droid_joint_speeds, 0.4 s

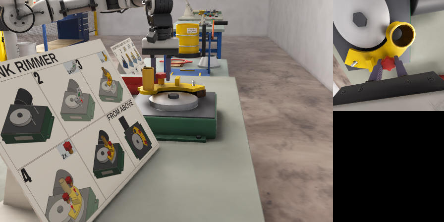R joints -33 100 93 93 -100 -87 -154, 768 -131 117, 0 0 -100, -100 -7 0, 32. Torso joints 663. Base. Camera 930 -1251 369, -12 94 -31, 99 13 -1

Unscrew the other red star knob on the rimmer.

[0.02, 0.04, 0.04, -0.01, -0.04, 0.02, -0.02, 0.58, 0.000, 0.000, 0.000, 0.000]
